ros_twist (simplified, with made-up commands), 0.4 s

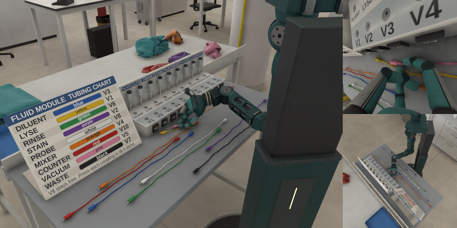R 281 320 899, 0 65 -76, 1 -76 -65, 23, tips 0 30 107, 15 9 152, -11 7 150. Base. Camera -768 463 1625, 84 -8 -54, -10 -99 0

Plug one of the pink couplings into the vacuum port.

twist: {linear: {x: -0.034, y: -0.033, z: 0.028}, angular: {x: 0.00, y: 0.00, z: 0.00}}
gripper: {position: 0.029}
thumb: {thumb_x: 0.000, thumb_y: 0.000, thumb_z: 0.000}
index: {index_x: 0.005, index_y: 0.003, index_z: 0.005}
middle: {middle_x: 0.000, middle_y: 0.000, middle_z: 0.000}
cmd_vel: {linear: {x: 0.000, y: 0.000}, angular: {z: 0.000}}
